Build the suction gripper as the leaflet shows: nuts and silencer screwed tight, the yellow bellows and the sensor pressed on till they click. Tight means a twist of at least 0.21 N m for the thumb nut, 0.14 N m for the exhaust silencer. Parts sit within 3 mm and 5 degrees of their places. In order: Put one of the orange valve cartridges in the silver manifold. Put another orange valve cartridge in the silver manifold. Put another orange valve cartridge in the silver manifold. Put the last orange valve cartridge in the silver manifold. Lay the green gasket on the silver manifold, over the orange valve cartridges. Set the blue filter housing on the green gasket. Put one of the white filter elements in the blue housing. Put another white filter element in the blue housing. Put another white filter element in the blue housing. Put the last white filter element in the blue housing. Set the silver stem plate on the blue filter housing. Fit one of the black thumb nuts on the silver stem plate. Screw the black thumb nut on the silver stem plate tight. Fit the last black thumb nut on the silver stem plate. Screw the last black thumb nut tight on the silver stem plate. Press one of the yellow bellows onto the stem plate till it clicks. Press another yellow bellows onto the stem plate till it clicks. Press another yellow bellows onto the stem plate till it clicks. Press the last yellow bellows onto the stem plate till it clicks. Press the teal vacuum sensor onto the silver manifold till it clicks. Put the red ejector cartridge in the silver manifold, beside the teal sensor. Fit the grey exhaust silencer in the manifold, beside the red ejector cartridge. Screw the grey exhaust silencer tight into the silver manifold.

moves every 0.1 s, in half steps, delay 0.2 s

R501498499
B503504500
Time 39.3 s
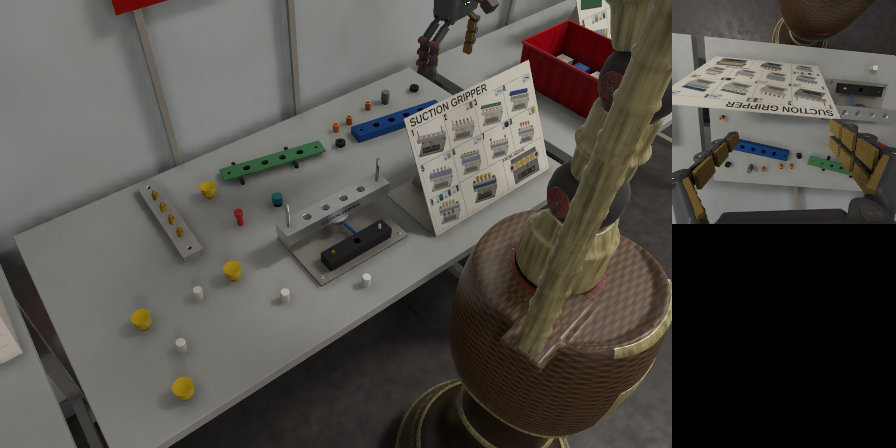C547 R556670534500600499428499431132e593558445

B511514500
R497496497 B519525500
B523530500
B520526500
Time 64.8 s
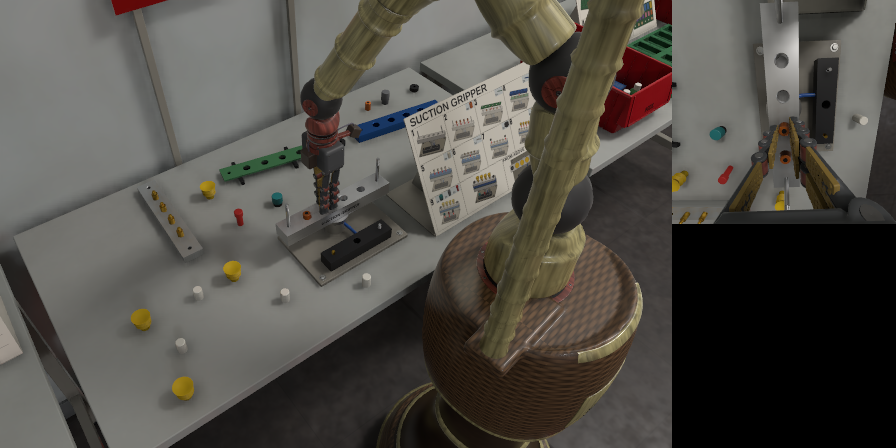C547 R487728486500600500559500419023e541575452

hold
hold
hold
R501494501
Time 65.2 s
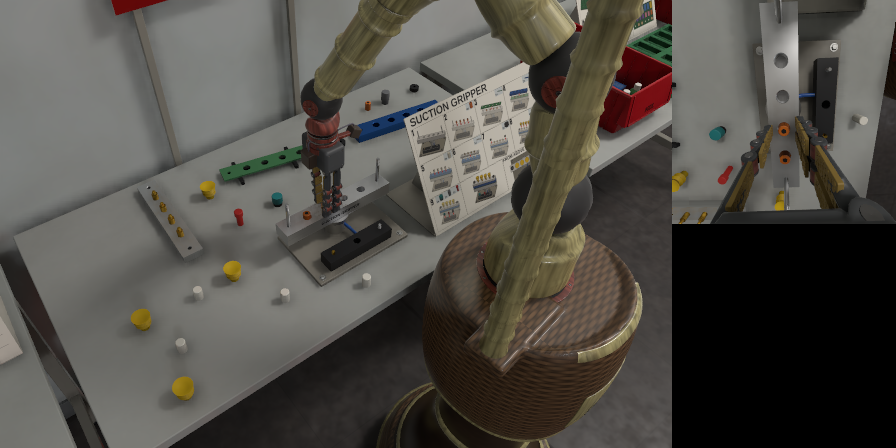C547 R488728486500600500559500419037e542575452

R501488501
R504470504
R508454512
R513454536
R519468563
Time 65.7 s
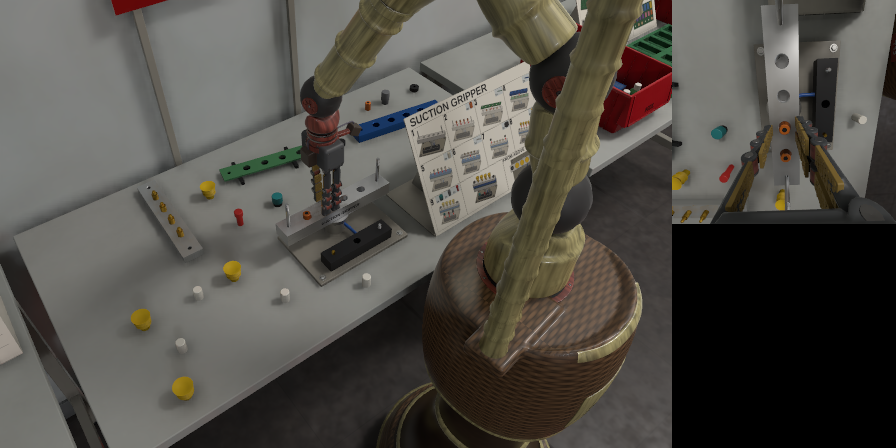C547 R488725486500600500559500419037e545573451

R523488588
R525504603501500499500
R528512609
R528512609
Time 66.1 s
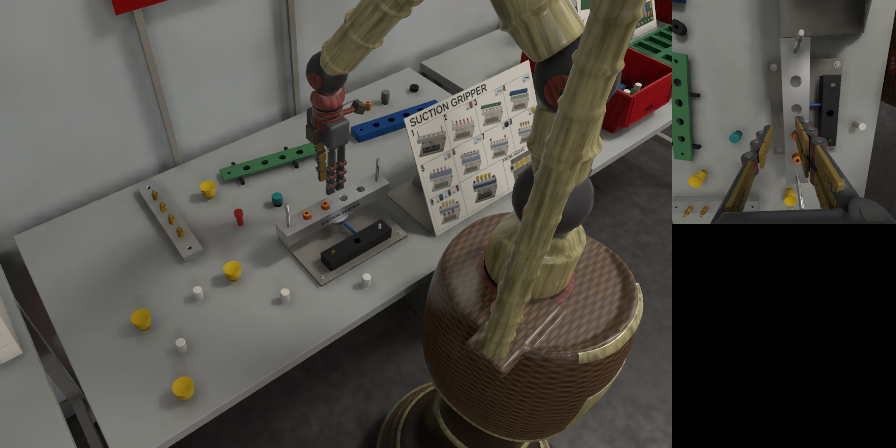C547 R491720500500600499559500419037e546574458

R530512607
R530512607
R530512607
R528512609
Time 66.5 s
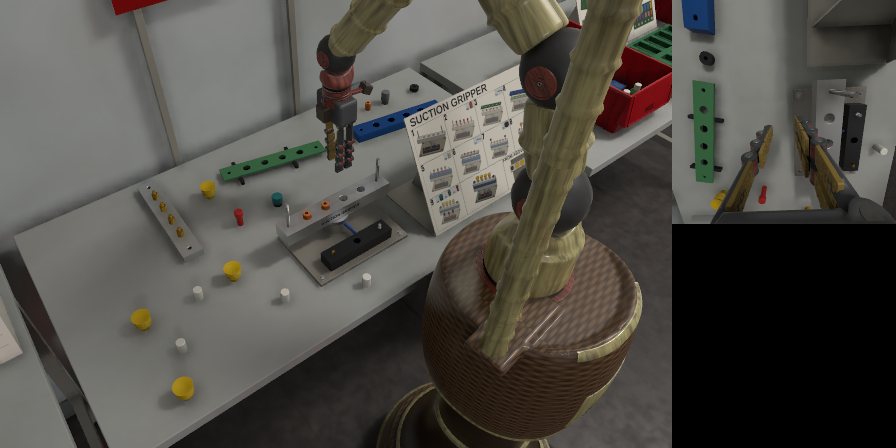C547 R496723523500600499559499419037e546579471

R528514609
R528514609
R530514607
R530512607
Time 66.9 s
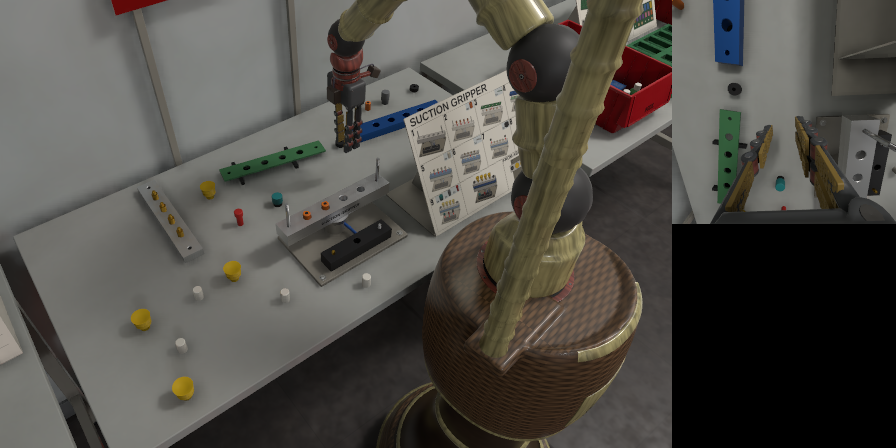C547 R501726545500600499559499419037e546587484

R527512608
R527512608
R527512608
R528512606
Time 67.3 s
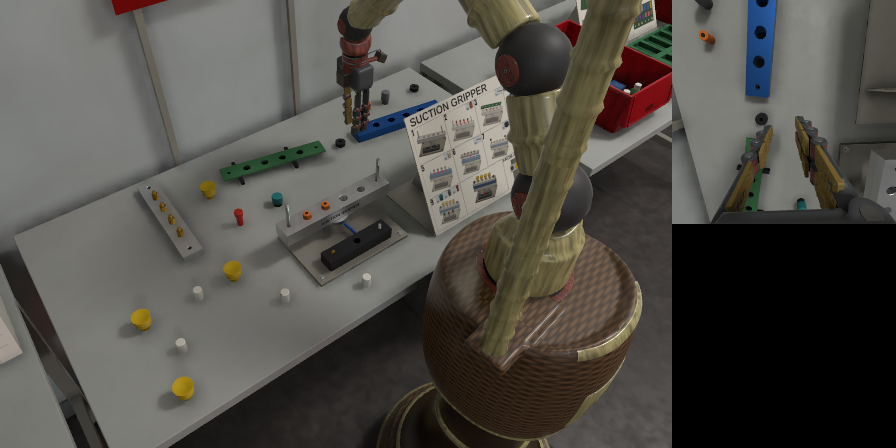C547 R507729568500600499559499419037e547597497

R527512605
R525514603
R525514606
R525514603
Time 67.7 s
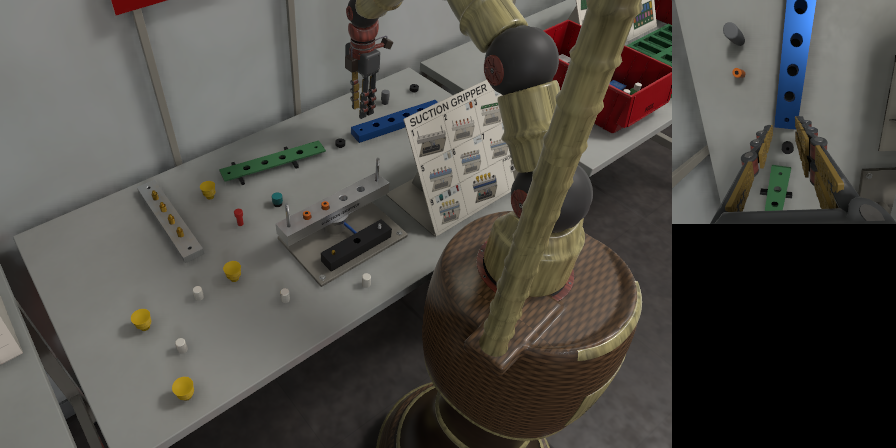C547 R512732591500600499559499419037e549610510

R522516589
R519520571
R512520546
R507516525
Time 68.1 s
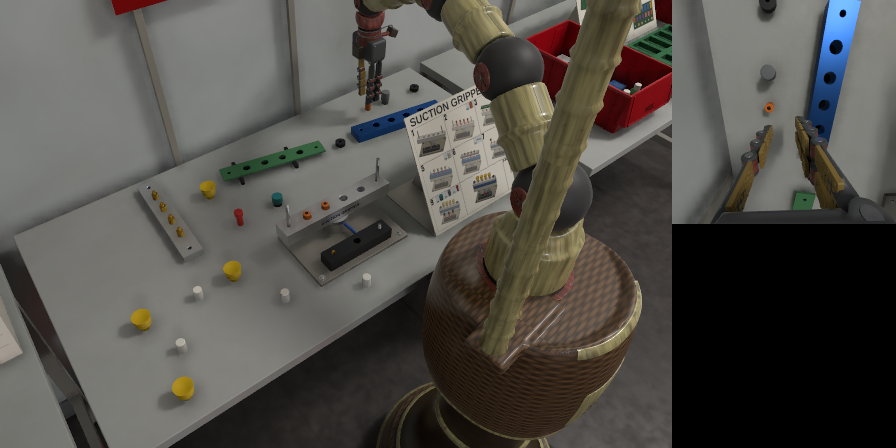C547 R517737611500600499559499419037e551627522

R502508510
R499502501
hold
R500498497
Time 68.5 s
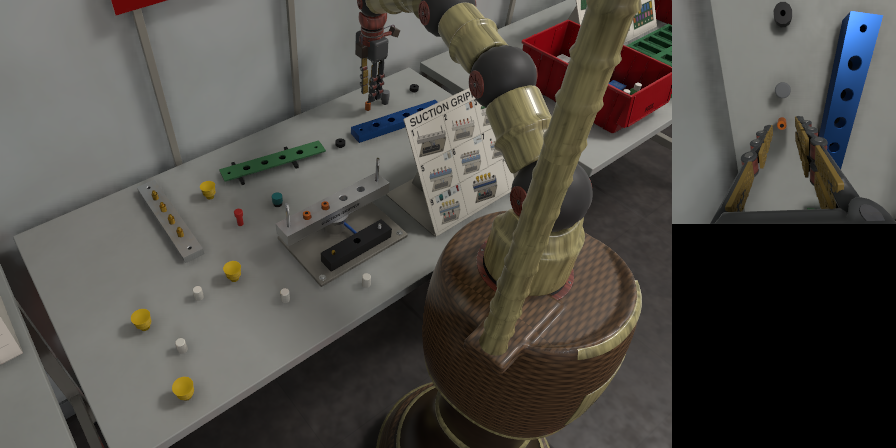C547 R518740617500600500559500419037e552632524

hold
hold
hold
hold
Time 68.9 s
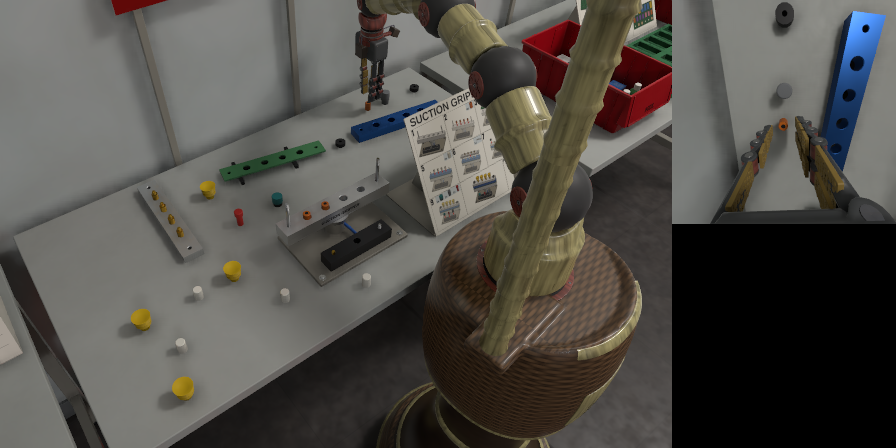C547 R518740617499600500559500419037e552633524

R498494493
R498494490
hold
hold
hold
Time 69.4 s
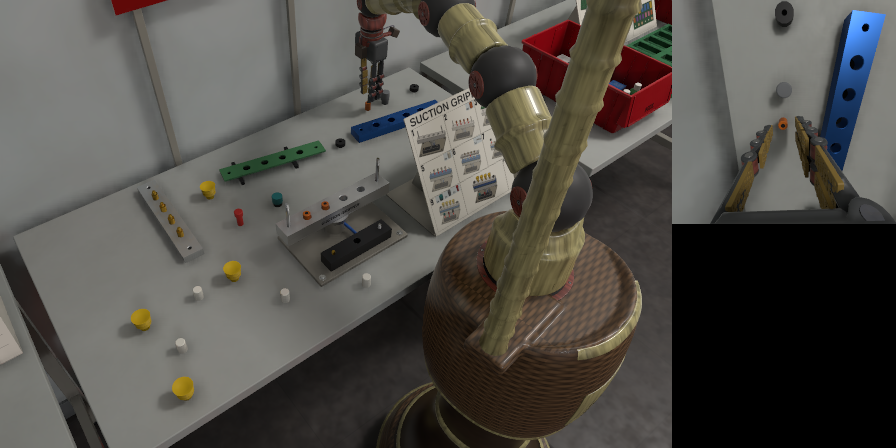C547 R518740617500600500559500419037e551632524

R498498496500500500491
R498502496
R496516496
R497528497
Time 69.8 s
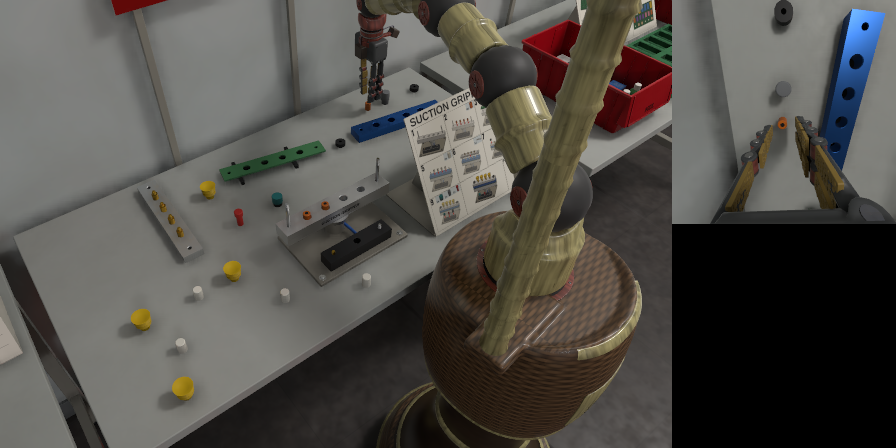C547 R517741616500600500559500419037e551632524

R498532496
R500524497
R500510497
R501504496
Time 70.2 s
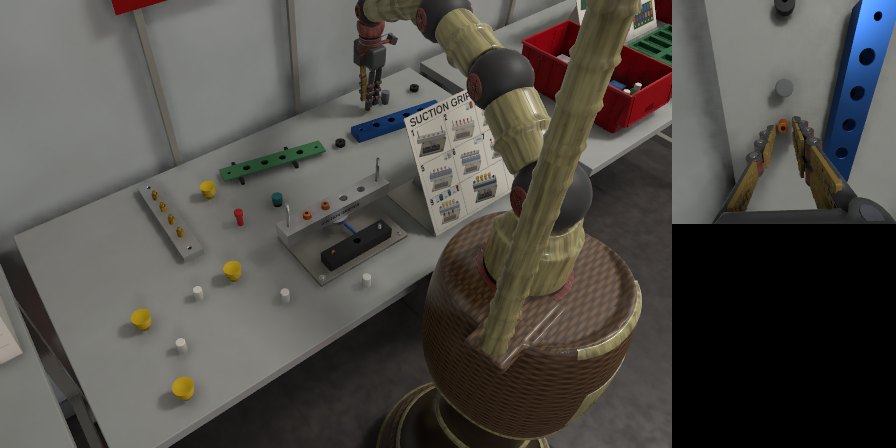C547 R517747617500600500559500419028e551636525

hold
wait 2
R500496494500500500483
hold
hold
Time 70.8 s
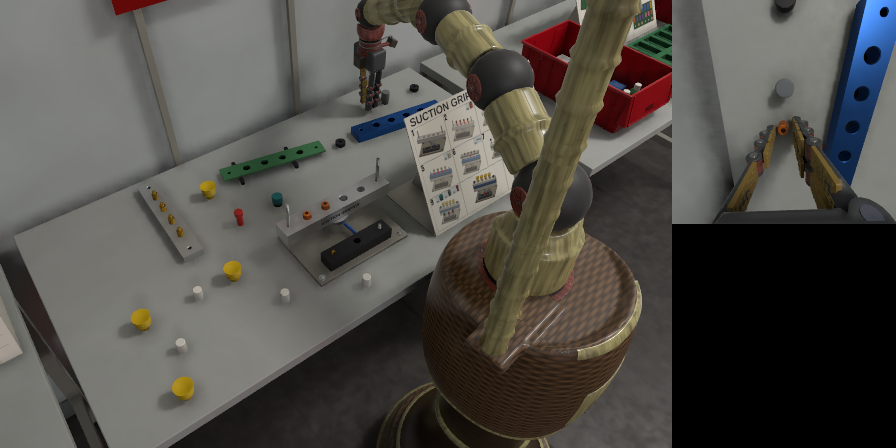C547 R517748617500600500559500419028e551637525

hold
hold
hold
hold
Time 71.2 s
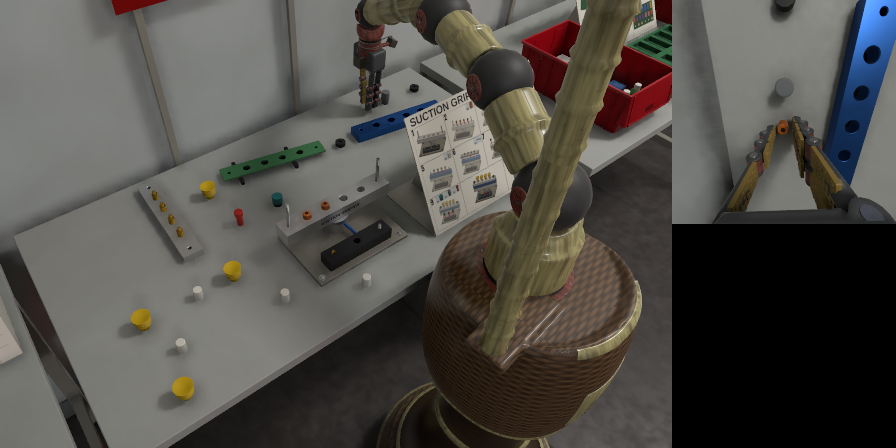C547 R517748616500600500559500419023e551637525

hold
hold
R500492497
R501486496
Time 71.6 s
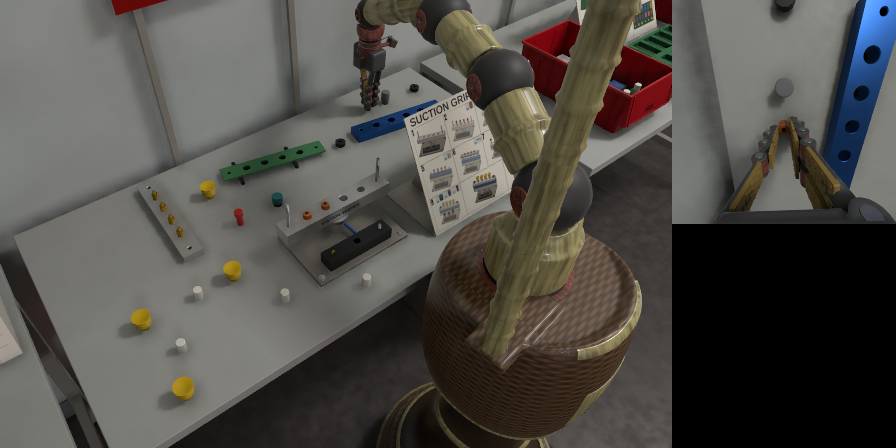C547 R517748616500600500559500419017e551637525

R501468490
R499450480
R492442455
R488448427
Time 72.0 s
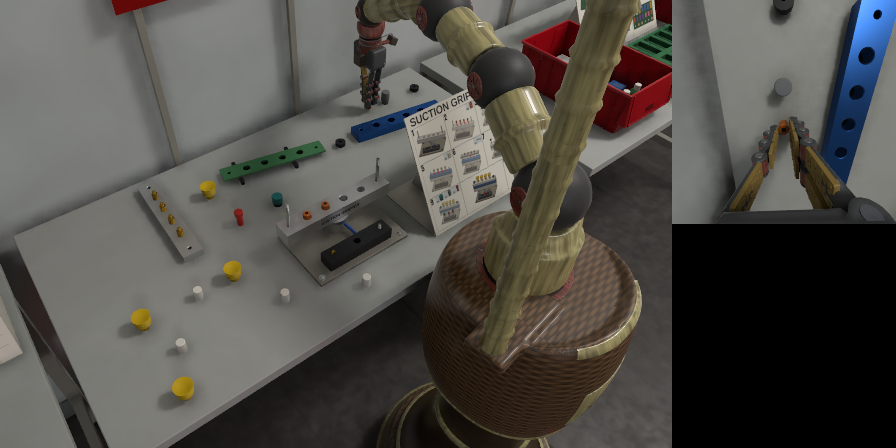C547 R517743615499600500559501419017e551632523

R485460403
R482470392499500499500
R483476388
R481476389
